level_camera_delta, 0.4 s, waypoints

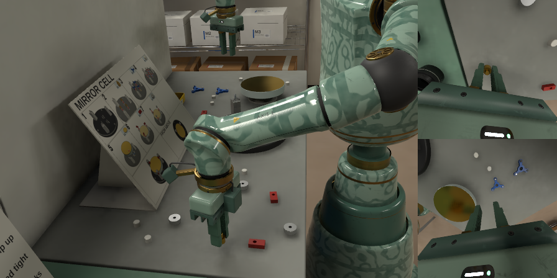R 32 431 1423, 0 100 0, -75 0 66, 27. L -24 549 624, 0 100 -1, 49 1 87, 17. Base. Camera 587, -4 48 88, 100 8 0

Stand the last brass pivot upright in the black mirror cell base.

R500500500500500500500 L531484637501527500483 B500500500
